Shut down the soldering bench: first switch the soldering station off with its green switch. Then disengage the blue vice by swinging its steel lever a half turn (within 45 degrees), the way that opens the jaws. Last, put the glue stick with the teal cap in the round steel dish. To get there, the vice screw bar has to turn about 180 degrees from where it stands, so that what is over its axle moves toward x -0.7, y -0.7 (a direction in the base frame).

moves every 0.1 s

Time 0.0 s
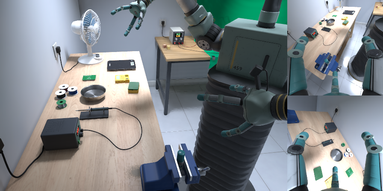C532 R481565517447554435424504565142t500418647i571541647m429541647e523502495 L561586372446548569562467571142t500582647i571459647m429459647e648599341

R502498500 L502499500
R499501495499501500500 L505504503501499500500
R495506487498503500500 L510513508502497500500
R489513474497505501500 L518527516503494500500
R483520461495507501500 L526540523504491500500
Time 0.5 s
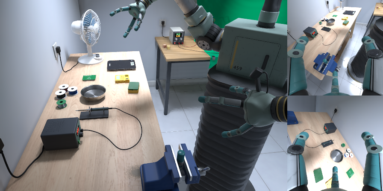C532 R479567514445552435426505567142t500418647i571541647m429541647e521503491 L563589374445548568560466572142t500582647i571459647m429459647e651604342

R479526451493509501500 L531551527506489500500
R476530445492510500500 L534557531507488500500e551560528
R476533444492510500500 L533561532507488500500e552560535
R476535444492509500500 L530562533507488499500e552557540
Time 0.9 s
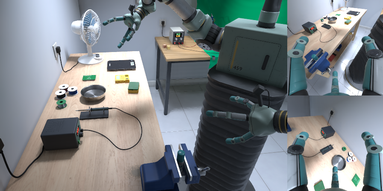C532 R472576498439547437433510573142t500418647i571541647m429541647e514513475 L572606382436543564550461577142t500582647i571459647m429459647e666622349

R477536444491509500500 L527564532506488499500e551552545
R478537444490508500500e491550439 L523566532506488499500
R480538445490508500500e497552440 L519567530506488499500
R481539445490507500500e501564437 L515569529506489500500
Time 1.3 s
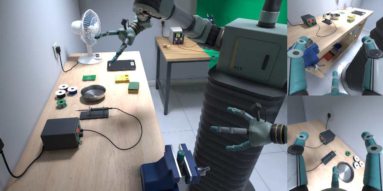C532 R464587480433541438440518578142t500418647i571541647m429541647e510528457 L579627392429540558539455580142t500582647i571459647m429459647e682638364

R482540445490507500500e507578430 L511570528506489500500
R482541445490506499500 L508571527506489500500
R483543444489505499500 L504571525506489499500
R485544445488504499500e531590441 L500572524505490499500
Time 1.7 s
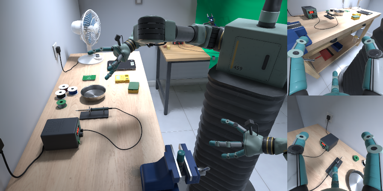C532 R457600463429536439445526580142t500418647i571541647m429541647e513553436 L581649400422536551530449581142t500582647i571459647m429459647e693648382

R487545445488504499500e533568455 L496571523505490499500
R488545447488504499500 L494570522504491499500e503521550
R488545448488504499500 L494561519504492499500
R488546449487503499500 L495549515503494499500
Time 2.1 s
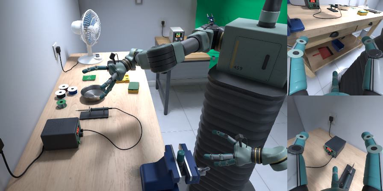C532 R453613447428530438448536578142t500418647i571541647m429541647e522571423 L580668406418534546522445580142t500582647i571459647m429459647e696654398

R488547449487503499500 L496531510
R489547449487502499500 L498516505501497500500
R490547450488502499500
R491545451488502499500 L500501501500499500500
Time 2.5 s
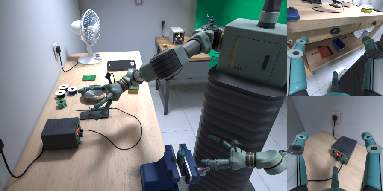C532 R449630429426521436451548572142t500418647i571541647m429541647e525575421 L578679409416533543518443580142t500582647i571459647m429459647e695656404

R493539458490502499500
R495531467492501499500
R497520479495501499500
hold
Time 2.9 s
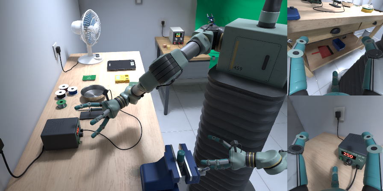C532 R447641417426515435452556568142t500418647i571541647m429541647e524580422 L578679409416534543518443580142t500582647i571459647m429459647e695656404

L501499501
hold
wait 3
R501498501 L501498501
R501497502
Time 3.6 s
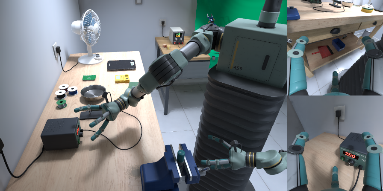C532 R446642416425515435453557568142t500418647i571541647m429541647e524580422 L578679409416534543518443580142t500582647i571459647m429459647e695656404

hold
hold
hold
R500499500
R495502499499499501500
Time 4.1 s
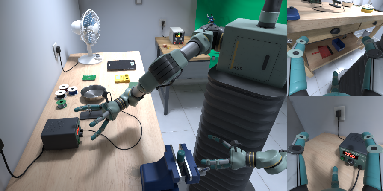C532 R446642416425515435453556568142t500418647i571541647m429541647e524580422 L578679409416534543518443580142t500582647i571459647m429459647e695656404

R488507498
R480512498500498501500
R475514497500498502500
R474511497
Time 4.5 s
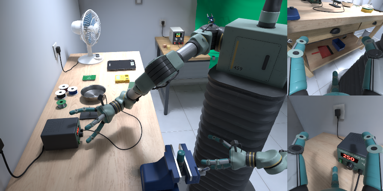C532 R440646415426514434450556566142t500418647i571541647m429541647e520583426 L578679409416534543518443580142t500582647i571459647m429459647e695656404

R477507498
R482503498
R487500499
R493499499
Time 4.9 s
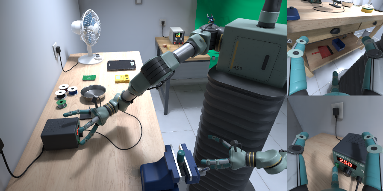C532 R435648414427513433450556566142t500418647i571541647m429541647e516586430 L578679409416534543518443580142t500582647i571459647m429459647e695656404

R498497501
R507494501
R517490503
R531482504e519490480
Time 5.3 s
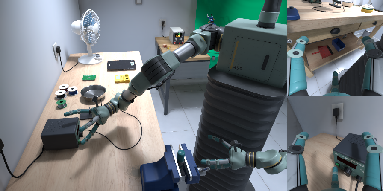C532 R436646414427513433450556566142t500418647i571541647m429541646e517585429 L578679409416534543518443580142t500582647i571459647m429459647e695656404

R542473506e526485474
R547466506e531481471
R546463506
R537467505
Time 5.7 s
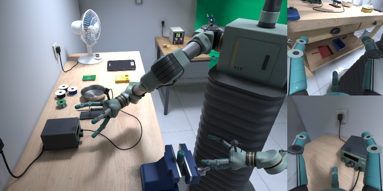C532 R448638416427514433450556566142t500418647i571541647m429541646e526579421 L578679409416534543518443580142t500582647i571459647m429459647e695656404

R528474505
R516484504
hold
R503496501
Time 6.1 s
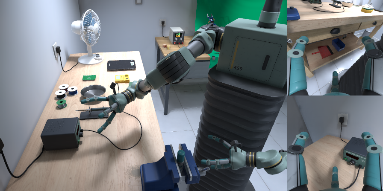C532 R455632417427513433450556566142t500418647i571541647m429541646e531576417 L578679409416534543518443580142t500582647i571459647m429459647e695656404

hold
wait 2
R502498499502497502500t500504500i497498500m504498500 L492496496
R504497498504494505500t500512500i490494500m511494500 L483494490
R506496496507489508500t500512500i490494500m510494500 L472492484500499500500
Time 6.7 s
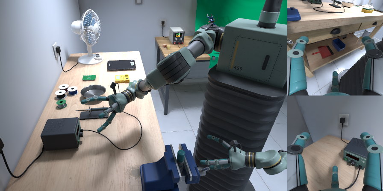C532 R456631416428513432448554566137t500424647i566538647m434538647e531576417 L576678408416534543518443580142t500582647i571459647m429459647e693657403

R507496494510486511500t500509500i491495500m510494500 L468493480
R509495492512483512500t500506500i491495500m510494500 L473502475500498500500e469503487
R510494491512482513500t500505500i491495500m510494500 L483512469e476501487
R510494492512482514500t500505500i491495500m510495500 L494517463
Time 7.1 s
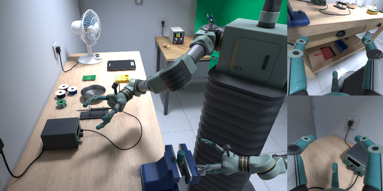C532 R458631414437513424434541562113t500434647i556532647m446531647e534584416 L568678401416534542517443580142t500582647i571459647m429459647e684658398

R510494492512482514500t500507500i491495500m510494500 L501516457
R510494491512482515500t500508500i491495500m510494500 L505508451
R509494490513481514500t500508500i490495500m510494500 L506497448i504493498
R509494490513481514500t500508500i490494500m510494500e507533506 L506483451i506491497
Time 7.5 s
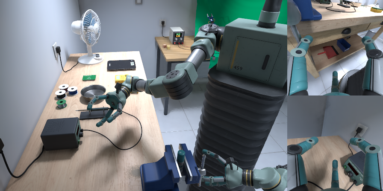C532 R461629411452516414416520550087t500444647i543525647m459524647e536594416 L568682388415533541517444581142t500582647i566468650m429459647e682656392

R509494490513481514500t500508500i490494500m510494500e506533508 L505471457i508489495
R510494491512482514500t500508500i490494500m511494500e505532509 L504460467i510487494
R511493491512482514500t500511500i490494500m505497500e504532511 L502452478i512485492
R513494490512482514500t500512500i495497500m505497500e504530511 L501449493i515487492
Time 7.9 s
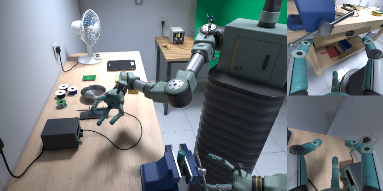C532 R464628407467523408406500534061t500455647i531518647m470517647e538604419 L570673376415534541516443580142t500582647i563459649m429459647e683651383

R515493490513482514500t500512500i496497500 L499449505i516491492
R520494488513481514500t500504499i494496498m506497498 L498456515i515496493
R524493487514482513500t500514495i480489492m519489492e510538517 L499464517i512500495
R529494485514482512500t500505499i495498499m504497499e512546523 L505473511i509503497
